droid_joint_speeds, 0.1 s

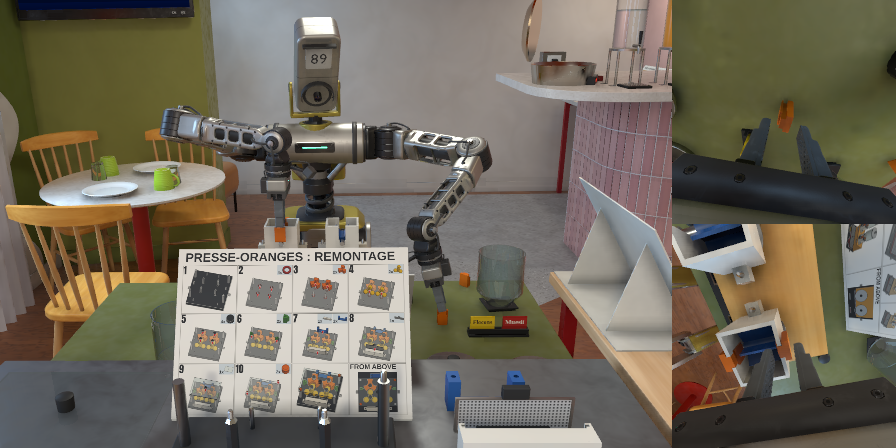R joints 113 28 -102 105 109 -84 -15, 400 -76 272, 0 -1 -100, 100 -1 0, 26. L joints 93 51 -122 95 76 -70 -48, 453 338 59, 3 26 -97, -99 12 0, 35. Torso joints 351. Base. Camera 1909 116 762, -95 -3 -31, -3 100 -2

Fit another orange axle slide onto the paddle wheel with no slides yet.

[0.28, -0.01, -0.13, -0.01, 0.24, 0.04, -0.07, 0.76, -0.12, -0.06, -0.02, -0.11, -0.04, 0.11, 0.01, 0.68, -0.002, 0.000, 0.000, 0.00]
